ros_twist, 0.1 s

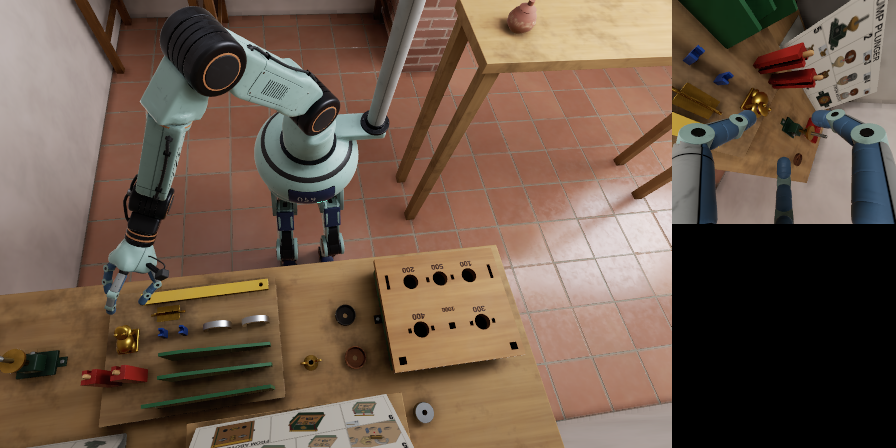R 389 -472 997, 65 -44 -62, 1 -81 59, 72, tips 0 -44 147, 38 22 146, -38 22 146. Base. Camera 659 -75 1870, -42 12 -90, 14 99 7

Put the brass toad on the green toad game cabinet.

twist: {linear: {x: -0.010, y: -0.059, z: -0.109}, angular: {x: 0.33, y: -0.21, z: 0.51}}
gripper: {position: 0.072}
thumb: {thumb_x: 0.000, thumb_y: 0.000, thumb_z: 0.000}
index: {index_x: 0.000, index_y: 0.000, index_z: 0.000}
middle: {middle_x: 0.000, middle_y: 0.000, middle_z: 0.000}
cmd_vel: {linear: {x: 0.000, y: 0.000}, angular: {z: 0.00}}
